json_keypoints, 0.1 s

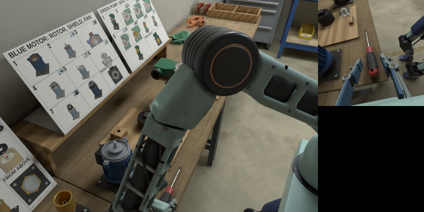R 385 176 47, 11 -68 -72, -99 -16 0, 53. Camera 167 527 719, 43 -67 -61, -84 -54 -1
{"arm": {"points": [371.3, 257.6, 133.9, 421.2, 181.5, 47.4, 348.7, 169.8, 47.1]}}

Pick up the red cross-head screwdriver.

{"arm": {"points": [371.7, 255.8, 111.9, 422.2, 180.2, 25.4, 349.8, 167.8, 25.1]}}
